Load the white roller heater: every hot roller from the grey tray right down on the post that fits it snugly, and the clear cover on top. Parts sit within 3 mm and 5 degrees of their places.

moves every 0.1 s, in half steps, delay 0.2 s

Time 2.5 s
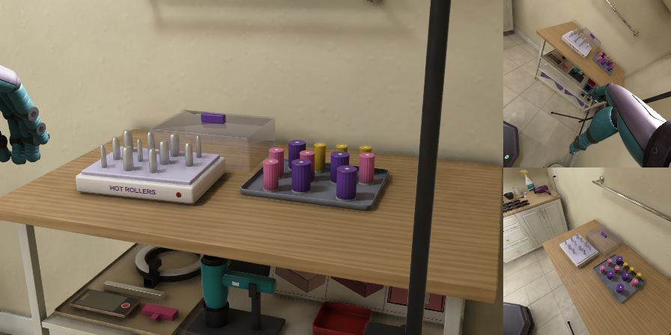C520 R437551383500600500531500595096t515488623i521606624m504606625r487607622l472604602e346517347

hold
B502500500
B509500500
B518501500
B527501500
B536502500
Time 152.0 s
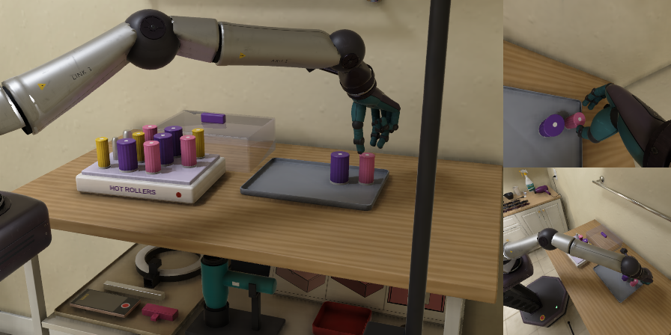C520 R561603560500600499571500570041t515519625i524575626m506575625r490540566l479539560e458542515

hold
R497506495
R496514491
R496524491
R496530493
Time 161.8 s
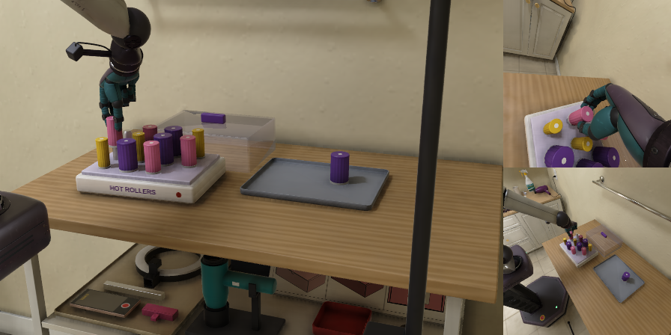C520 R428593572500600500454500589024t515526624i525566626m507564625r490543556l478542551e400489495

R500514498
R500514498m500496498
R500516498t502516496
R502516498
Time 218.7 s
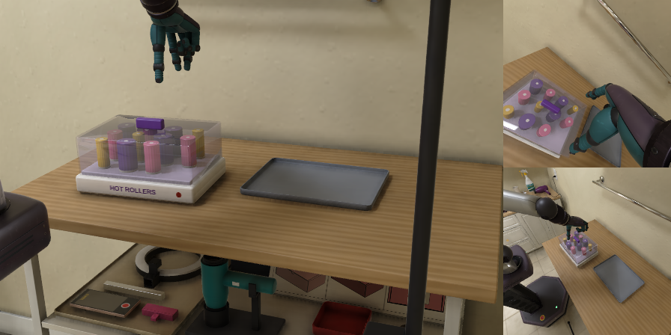C520 R463562555500600502528498596096t515487623i523601626m506606625r490540566l479539559e390485476

R510492490
hold
hold
hold
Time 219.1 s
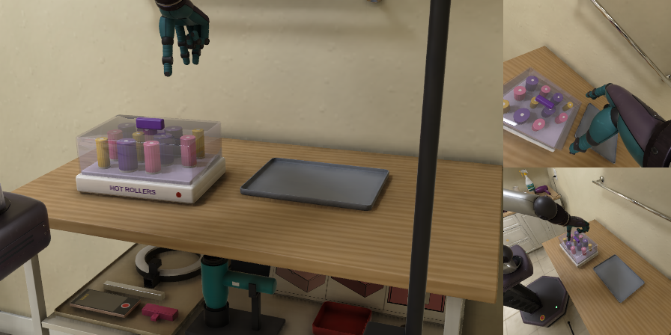C520 R467559552500600502528498596096t515487623i523601626m506606625r490540566l479539559e391486477

hold
hold
hold
hold
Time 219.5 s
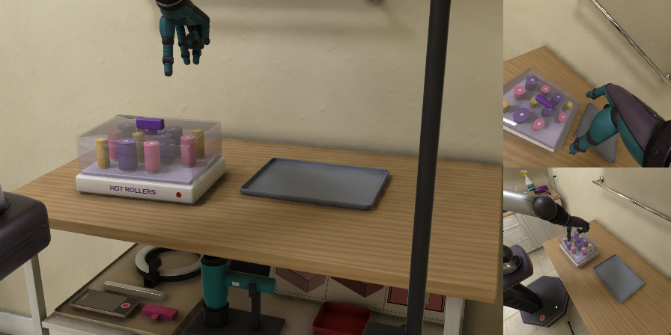C520 R467559552500600502528498596096t515487623i523601626m506606625r490540566l479539559e391486477

hold
hold
hold
hold
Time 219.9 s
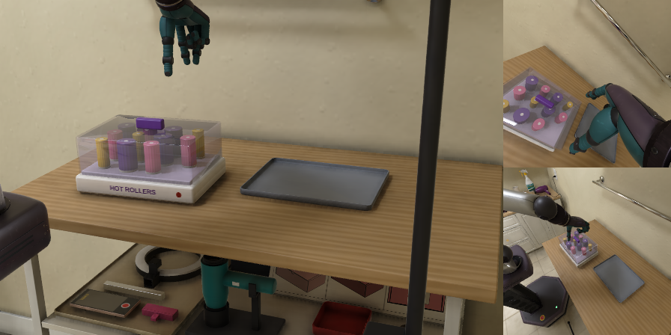C520 R467559552500600502528498596096t515487623i523601626m506606625r490540566l479539559e391486477

done
